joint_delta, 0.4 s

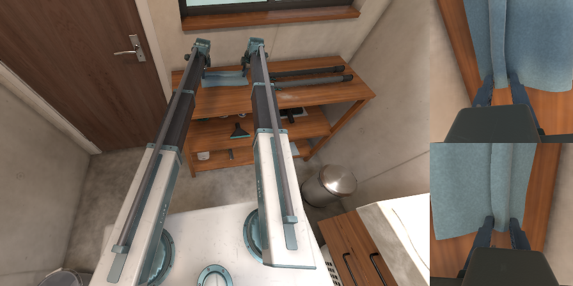R joints 11 191 191 5 -66 -97, 917 -322 891, 41 0 -91, 91 -9 41, 24. L joints -17 211 219 -7 -68 -76, 939 -77 890, 40 0 -92, -91 8 -40, 24. Torso joints 621. Camera 31 -11 1557, 53 -8 -85, -15 -99 0

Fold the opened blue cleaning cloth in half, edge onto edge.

R499502502500504500500 L501502502499504500500
